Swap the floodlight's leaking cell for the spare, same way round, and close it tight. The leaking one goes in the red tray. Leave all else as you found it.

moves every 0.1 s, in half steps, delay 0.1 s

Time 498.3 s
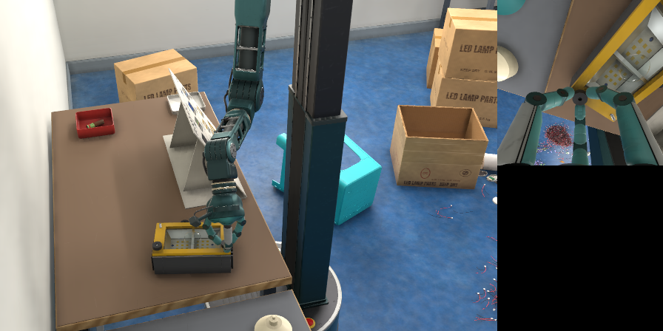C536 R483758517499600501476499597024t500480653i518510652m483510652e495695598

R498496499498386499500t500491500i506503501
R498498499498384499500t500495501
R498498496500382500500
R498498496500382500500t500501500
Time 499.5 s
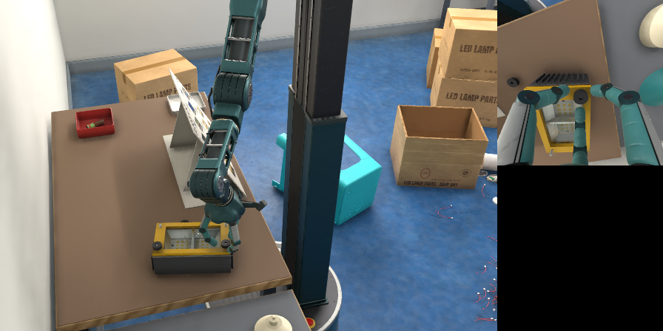C536 R483757517500600500460500408039t500472652i524514652m476514652e488672560

R500500500500382500500
R500500500502382501500
R500500500500382503500
R500500500499382502500
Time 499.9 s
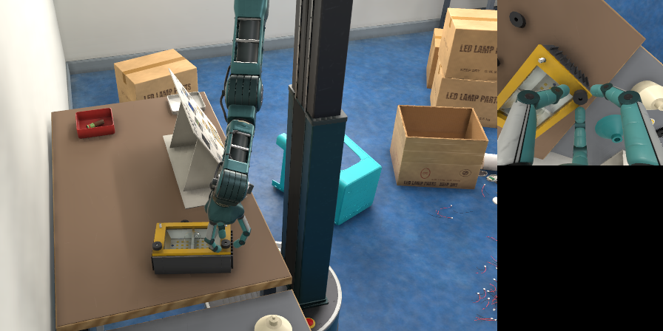C536 R483757517501600500542500409039t500472652i524514652m476514652e495675562

R502500501499382502500
R502500501499382502500
R500500500499382502500
R500502500498382499500
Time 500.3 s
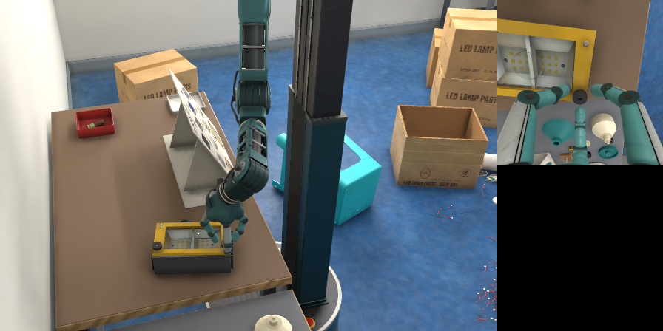C536 R483757517500600501596500472039t500472652i524514652m476514652e500686576

R502502501498382499500
R502500501498384499500
R500500500498386499500
R498502499497396500500
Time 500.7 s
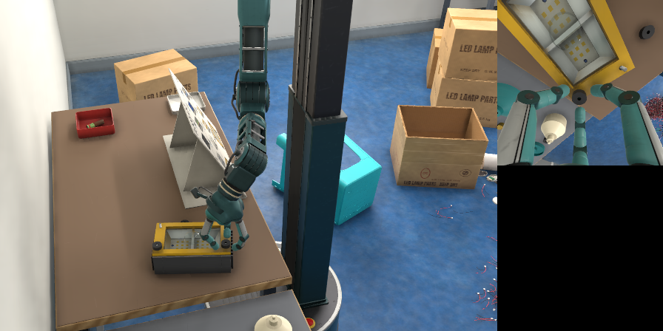C536 R483757517500600501584499554039t500472652i524514652m476514652e500693591

R498504499497412500500
R500504500498438499500
R500502500498468499500
R500502500
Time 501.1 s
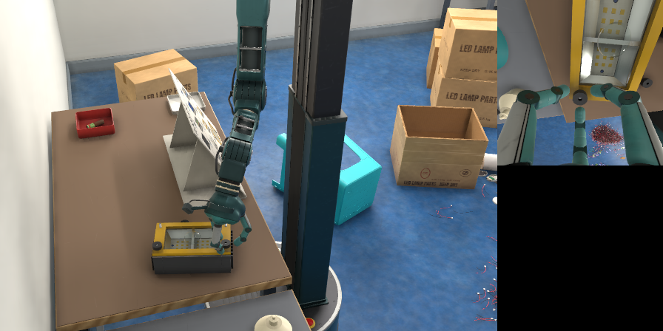C536 R483757517499600501536500593039t500472652i524514652m476514652e498695598

hold
hold
Rt500505500i496498500m504498500
hold
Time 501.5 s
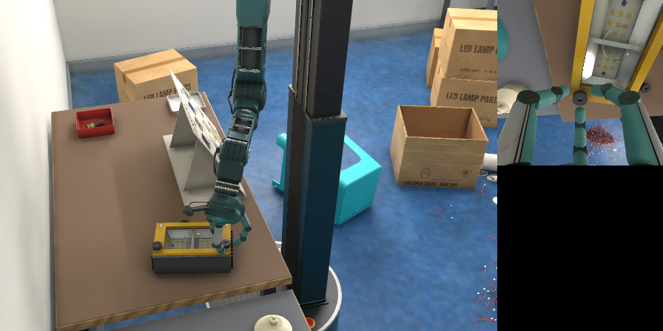C536 R483758517500600500532500595039t500472652i524514652m476514652e498695599

Rt500505500i496498500m504498500
Rt500505500i496498500m504498500
Rt500505500i496498500m504498500
Rt500505500i496498500m504498500
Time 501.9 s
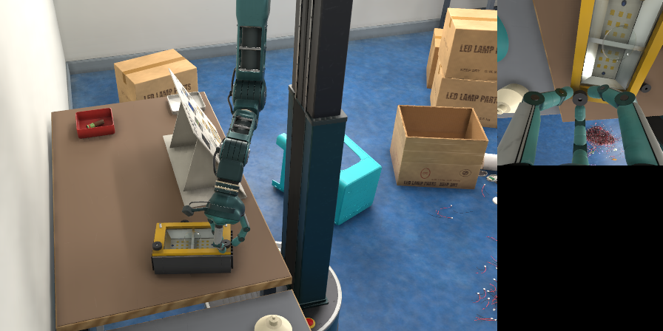C536 R483758517500600500532500595027t500479652i519511652m481511652e498695599

Rt500501500i496498500m504498500
Rt500499500i498499500m504498500
R499500502500508500500t500504498i496498498m504498498
R499500502500526500500t500511495i489493494m511494494
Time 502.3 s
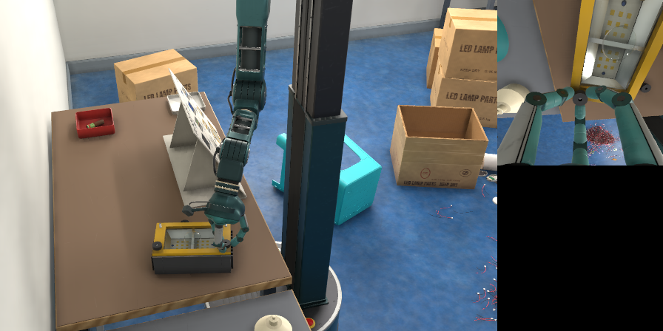C536 R483758517500600500533500594023t500480653i517510653m483510653e498695599

R500500500500552500500t500514494i486492492m514492492
R502500501500580500500
R502498501500600500500i487492493m514492492
R502498501500612500500t500514494i485491492m516490491
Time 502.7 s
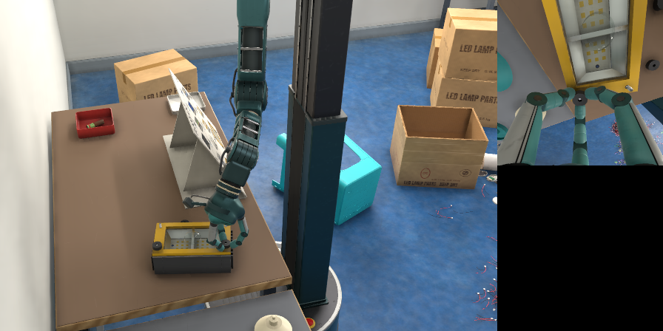C536 R483758517500600500570500572019t500482652i515509652m484509652e499695596

R500498500500618500500t500516492i483490490m518489489
R500498500502618501500i482489489m519489488
R500498500502618501500
R500498500500618500500
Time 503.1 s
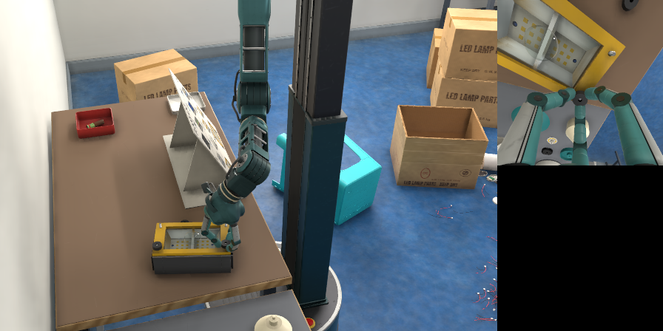C536 R483758517500600500600500496018t500483652i515509652m484509652e500690584

R500498500500618500500
R500498500501618498500
R500498500501618498500
R500498500500618500500
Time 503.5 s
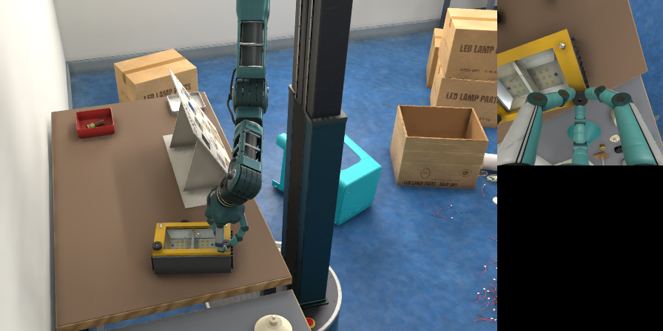C536 R483758517500600499563500422018t500483652i515509652m485509652e498680568

R500498500500618500500
R500498500500618500500
R497498500501618498500
R497498500501618498500
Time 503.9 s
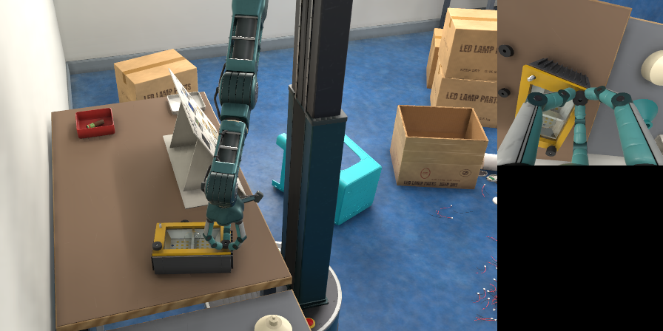C536 R483758517499600500482500402018t500483652i515509652m485509652e491671558

R499498502498618499500
R499498502497618500500
R499498502497618500500
R499498502498618499500
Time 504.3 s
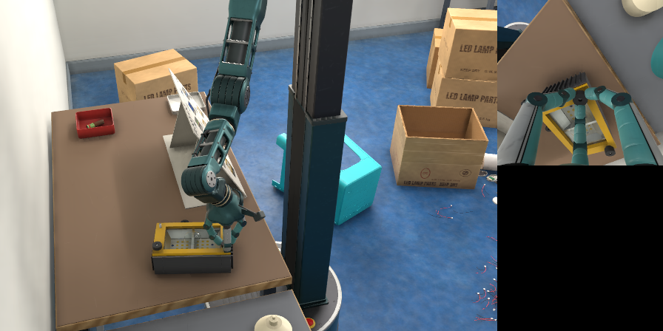C536 R483758517499600500414500448018t500483652i515509652m485509652e486677566

R499498502498618499500
R499500502499618502500
R499500502499618502500
R499498502499618502500i482489489m518488489
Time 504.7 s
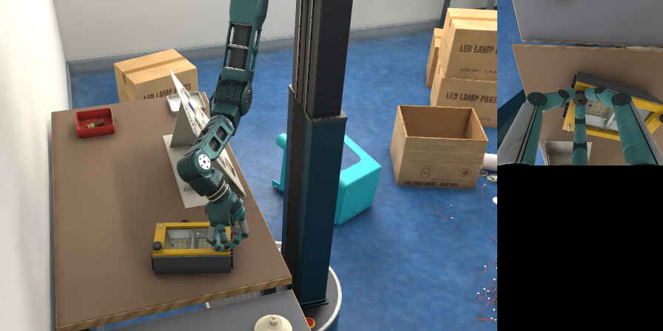C536 R483758517500600501405499530018t500483652i515509652m485509652e487687581

R500498503499618502500i482489489m518488489
R500500503497618503500i482489489m518488489
R500500503497610503500i482489489m518488489
R500500503497594503500i482489489m518488489
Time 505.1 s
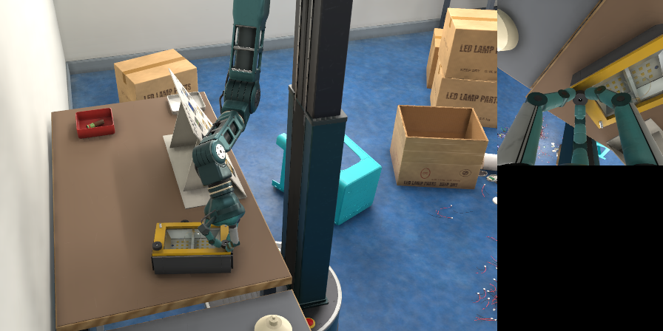C536 R483758517501600501459499591018t500483652i515509652m485509652e493694594

R500500503497572503500i482489489m518488489
R499500502497540503500i482489489m518488489
Ri482489489m518488489
R500500503499502502500i482488489m518488489
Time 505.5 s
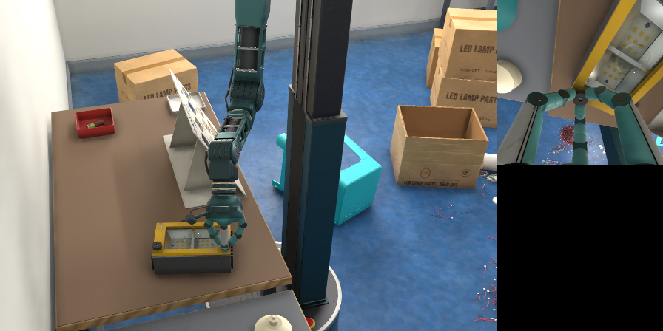C536 R483758517501600500501500600018t500483652i515509652m485509652e496695599

Ri482489489m518488489
Ri482488489m518488489
Rt500511495i487492493m513491493
R502500501502498501500t500503499i496497498m504497498
R500500503502492501500t500499500i501500500m499500500
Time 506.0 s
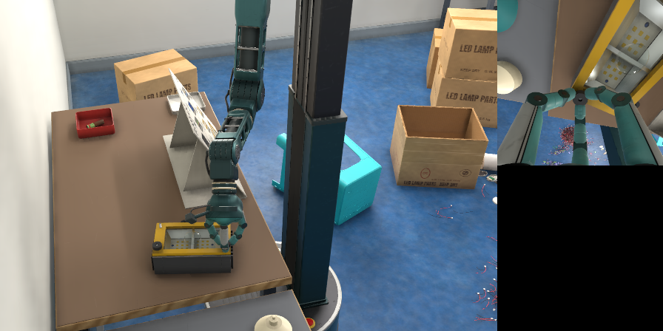C536 R483758517501600500501500600018t500483652i515509652m485509652e496695599

R499500502500476500500t500499500m499501500
R499500502500456500500t500499500i501501500m499501500
R499498502500428500500t500498500i502501500m498501500
R500496500500406500500t500494500i506503500m495503500
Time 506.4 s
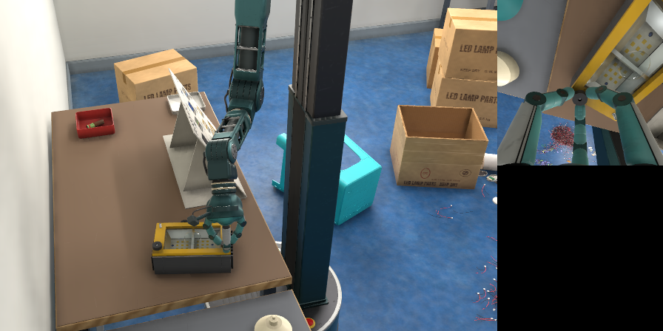C536 R483758517500600500484500599023t500480653i517510652m483510652e495695598

R498494499500390500500t500492499i507504500m493504500
R498496499500384500500
R500498497500382500500t500497500
R500500497501384498500
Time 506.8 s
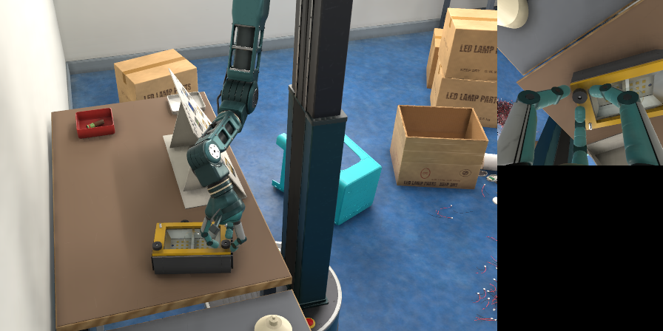C536 R483757517499600500421499562038t500472652i523514652m477513652e490692590

R497498497501384498500
R498498499501382498500
R498498499500382500500
R500498500502382501500
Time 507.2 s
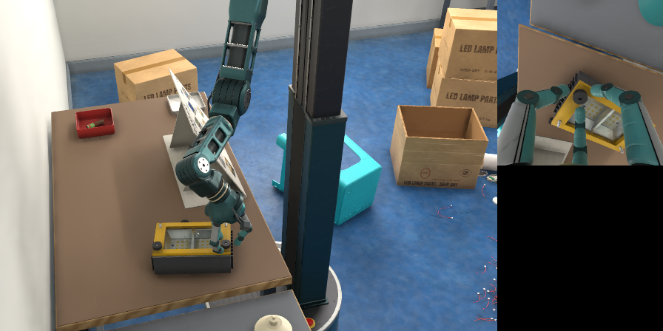C536 R482757517500600499402500482040t500471652i525514652m476514652e486684575

R500500500502382501500
R501500498502382501500
R501498498502384501500
R500498500502384501500
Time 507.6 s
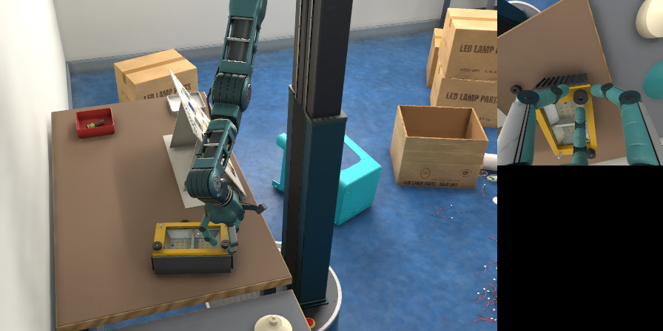C536 R482757517500600499449500414040t500471652i525514652m476514652e487673561

R500498500500382500500
R500500500500382500500
R500500500499382502500
R501500498499382502500
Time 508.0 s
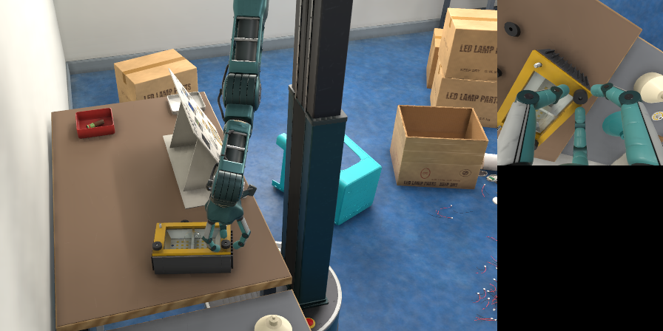C536 R483757517501600500531500405040t500471652i525514652m476514652e494674560

R502500501499382502500
R502500501499382502500
R502502501499382502500
R500500500499382502500
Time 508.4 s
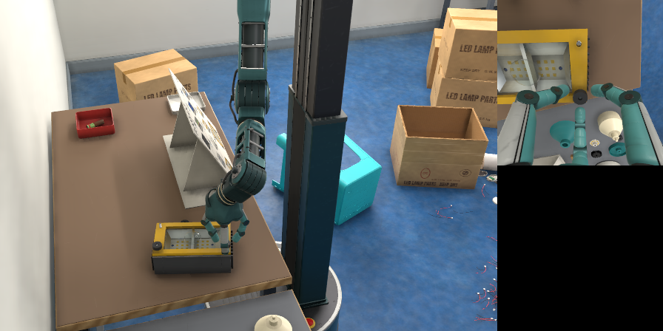C536 R483757517501600501592500460040t500471652i525514652m476514652e500685574

R499500502497382500500
R502500501498384499500
R502502501498386499500
R500502500497388500500
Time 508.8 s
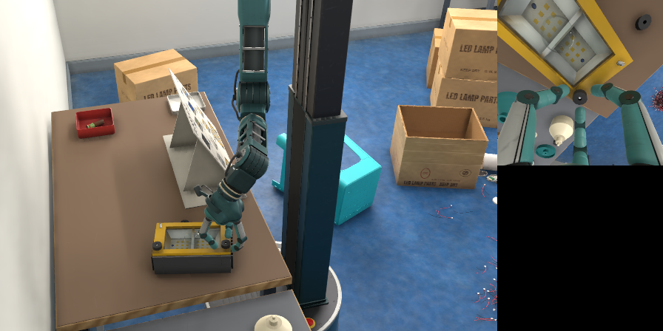C536 R483757517500600501590499543040t500471652i525514652m476514652e500692589

R500502500497400500500
R498504499498420499500
R498504499498450499500
hold
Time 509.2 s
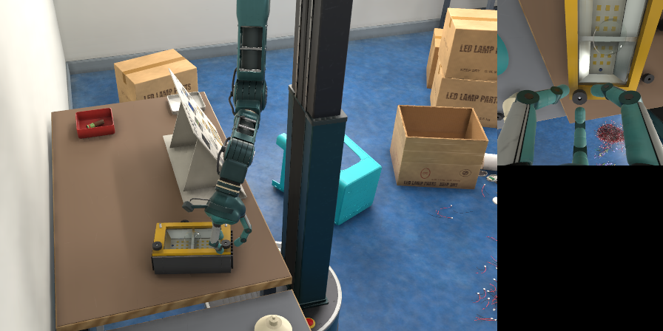C536 R483758517499600501541499591040t500471652i525514652m476514652e498695598

R500502500498496499500
R500500500
hold
hold
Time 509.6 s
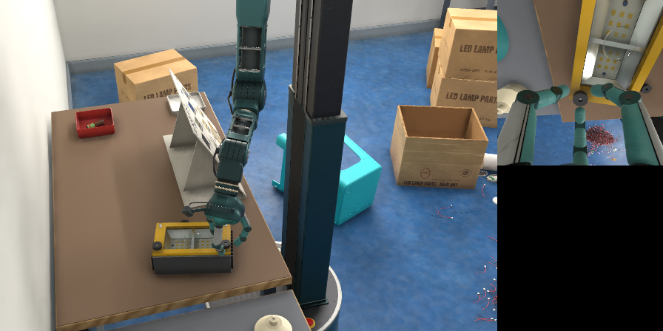C536 R483758517500600500532500595040t500471652i525514652m476514652e498695599

hold
Rt500504500i497498500m503498500
Rt500505500i496498500
Rt500505500m503498500
Rt500505500i496498500m504498500
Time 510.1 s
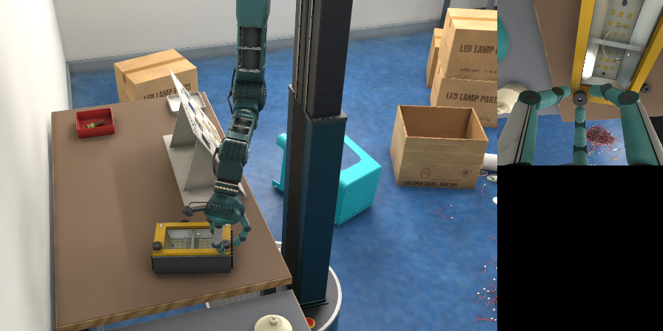C536 R482758517500600500532500595035t500475652i523513652m478513652e498695599

Rt500505500i496498500
Rt500505500i496498500m504498500
Rt500505500i496498500m504498500
Rt500499500i496498500m504498500
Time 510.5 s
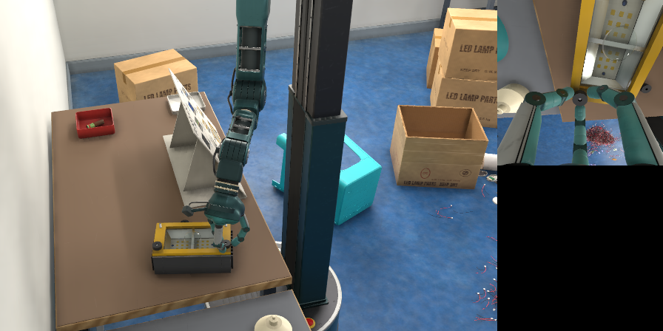C536 R482758517500600500532500595025t500480653i518511652m481511652e498695599

Rt500501500i499500500m501500500
Rt500507497i493496497m506496497
Rt500514494i486492492m514492492
Rt500518491i480488488m520489488
R502500501500508500500i481489489
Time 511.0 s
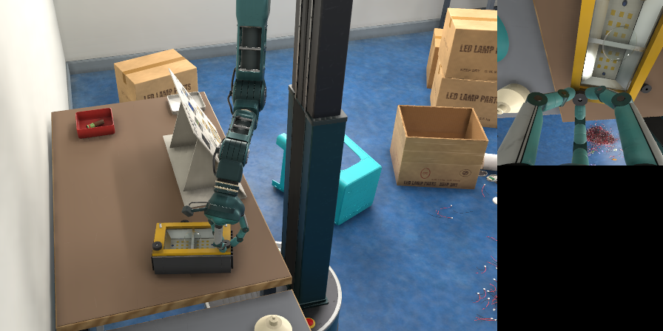C536 R482758517500600500532500595020t500482652i516509652m484509652e498695599

R502500501500526500500t500516492
R502498501500548500500
R502498501500576500500
R502498501501598498500
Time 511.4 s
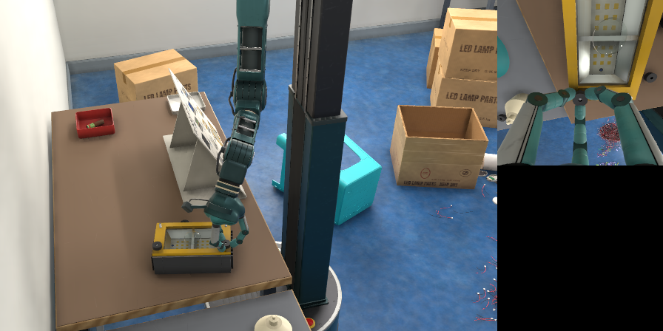C536 R482758517500600500554500584019t500483652i515509652m484509651e498695598

R502498501500612500500
R502498501502618501500
R502498501502620501500
R500498500502620501500
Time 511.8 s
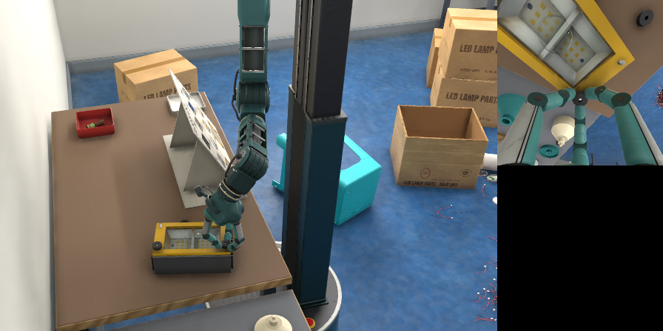C536 R482758517501600500598500519018t500483652i515509652m484509651e500692588

R501498498502618501500
R501498498501618498500
R500498500501618498500
R500498500501618498500
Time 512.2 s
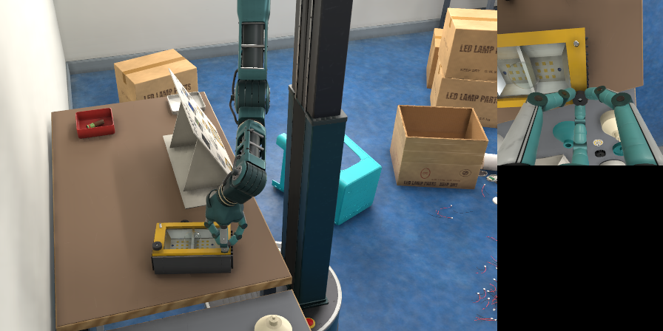C536 R483758517500600499579500438018t500483652i515509652m484509651e499683572

R501498498501618498500
R500498500500618500500
R498498499500618500500
R498498499500618500500
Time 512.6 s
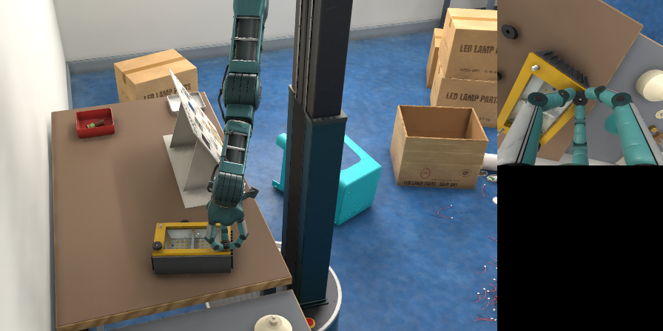C536 R483758517499600500506500400018t500483652i515509652m484509651e493672559

R498498499498618499500
R498498499498618499500
R497498500498618499500
R497500500498618499500
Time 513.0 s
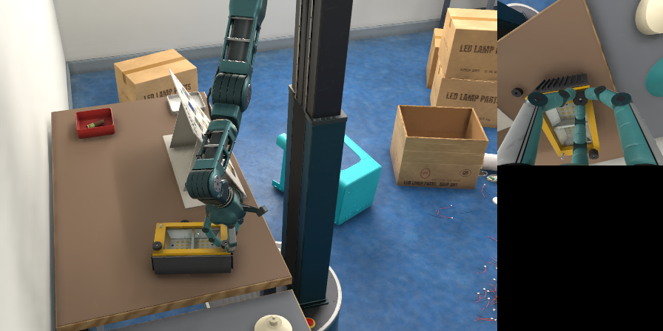C536 R483758517499600500429500430018t500483652i515509652m484509651e486674562

R497500500498618499500
R499498502499620502500i482489489m517489490
R499500502499618502500
R499500502497618500500
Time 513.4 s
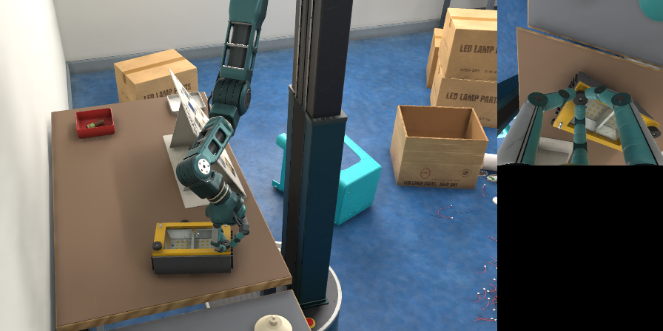C536 R483758517499600501400499507018t500483652i516509652m484509651e486685577

R497500503497620500500
R497500503499620502500
R499500504499616502500
R500500503499610502500
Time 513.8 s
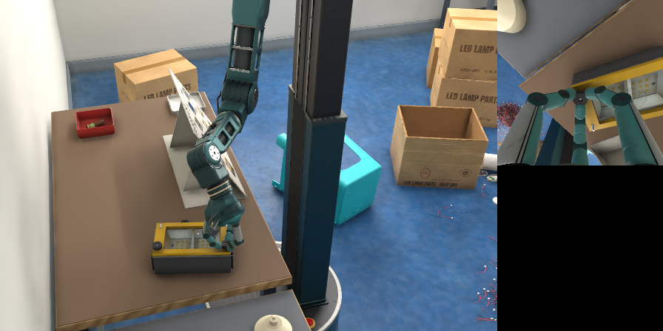C536 R483758517501600501440499580018t500483652i515509652m484509651e491692591

R500500503497596503500
R500500503497576503500
R500500503497544503500
R500500503500516503500i481488488m517489489
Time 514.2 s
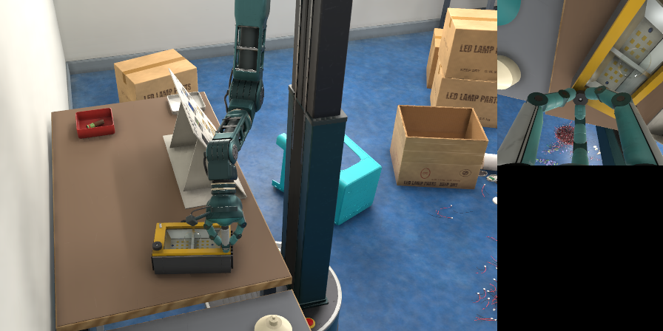C536 R483758516501600500498500600018t500483652i516509652m485509651e496695598

hold
Ri481488488m517489490
Rt500511495i486491492m513492493
Rt500504499i495497498m505497498
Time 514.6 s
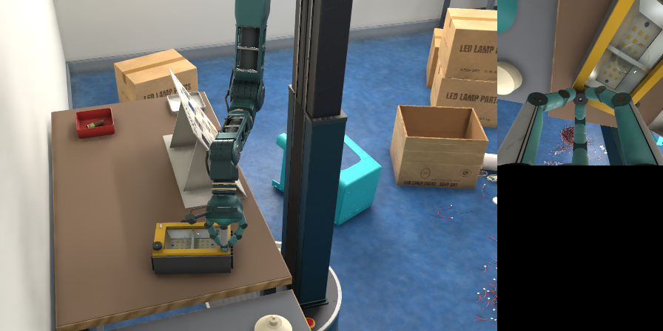C536 R483758516500600500502500600018t500483652i516509652m485509651e496695599

R500500503500494500500t500499500i501500500m499500500
R500500503500476500500
R500500503500456500500t500499499i501501499m498501499
R499498502502430501500t500499500i501501500m498501500
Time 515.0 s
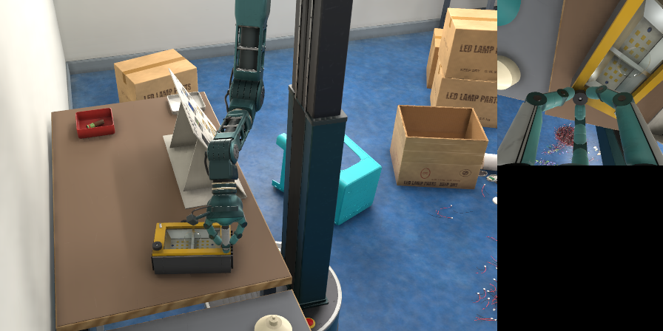C536 R483758517500600500490500600023t500481653i517510652m483510652e496695599

R499496502500408500500t500495499i505503500m495503500
R498496499500392500500t500491499i507504500m494504501
R498498499500384500500t500492500i505503500
R498498496500382500500t500496501
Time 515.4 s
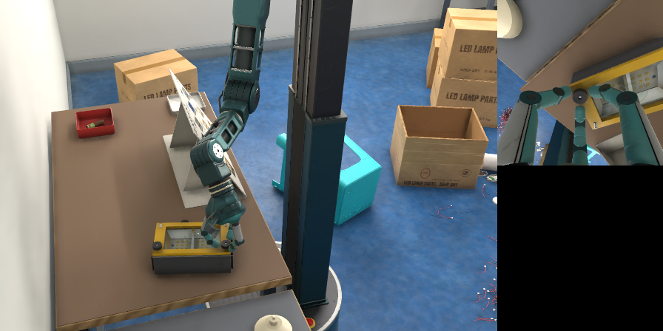C536 R483758517499600500430499571036t500473652i523513652m478513652e492693593

R497498497501382498500
R498498499501382498500t500501500m499501500
R498498499501382498500
R500500500500384500500
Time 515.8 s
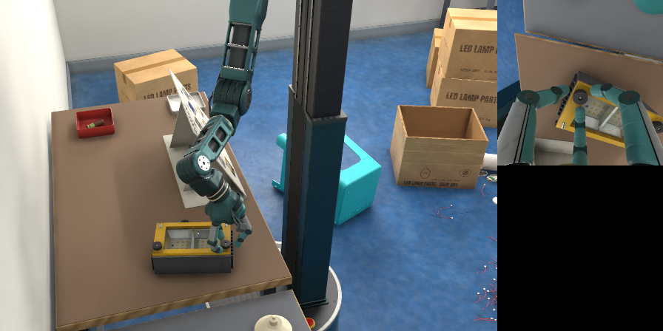C536 R483758517500600500400500494039t500471653i524514652m476514652e486686579

R500498500502384501500
R500498500502382501500
R500498497502382501500
R501498498502382501500
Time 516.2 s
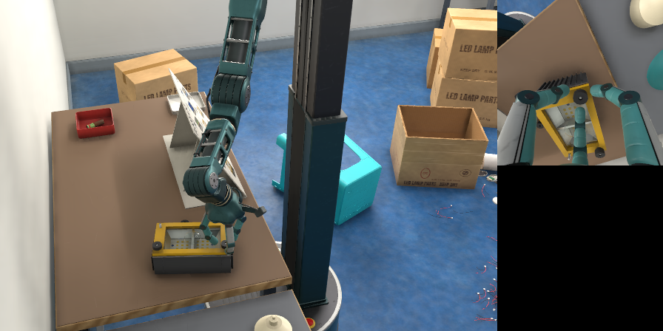C536 R482758517500600499438500421039t500472652i524514652m476514652e486676564

R500498500502382501500
R500500500502382501500
R500500500500382500500
R500500500499382502500
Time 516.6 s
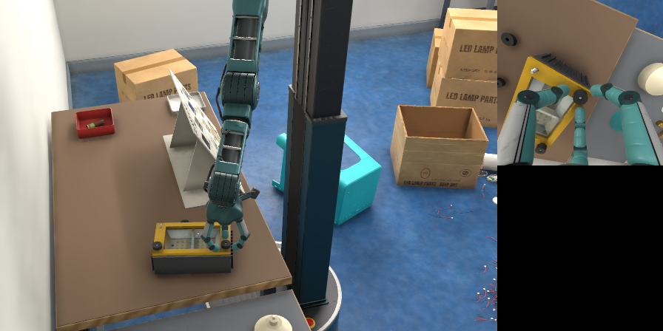C536 R483757517501600500518500402039t500472652i524514652m476514652e492671558

R500500500499382502500
R501500498499382502500
R502500501499382502500
R502500501499382502500
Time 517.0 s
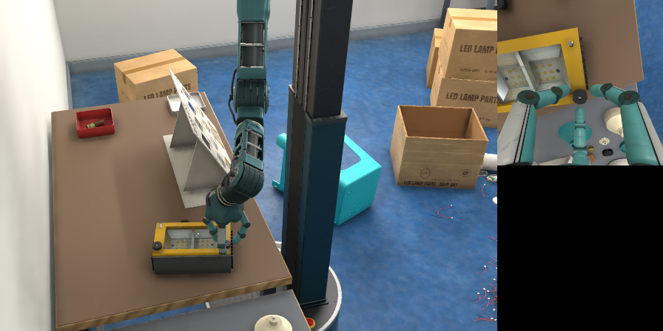C536 R483757517501600501586500449039t500472652i524514652m476514652e499681569

R500500500497384500500
R500500500497382500500
R500502503497382500500
R500502503498384499500
